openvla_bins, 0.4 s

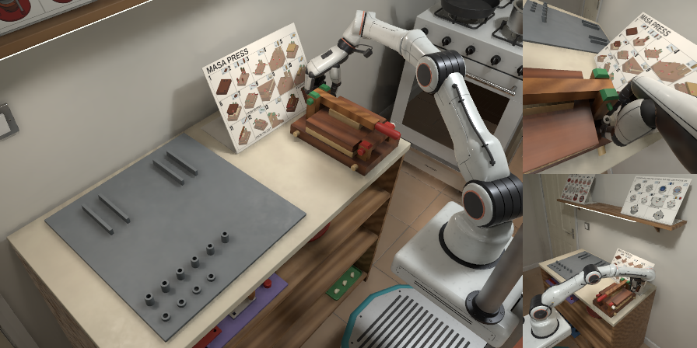R 211 -258 1686, 1 82 57, -99 9 -10, 13, tips 21 42 176, 22 91 178, 9 62 106, -14 57 94, -30 56 85. Base. Camera 1070, 1 -71 -71

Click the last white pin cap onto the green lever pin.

127 129 128 128 128 128 24 128 128 128 128 128 128 128 128 128 128 128 128 128 128 128 128 128 128
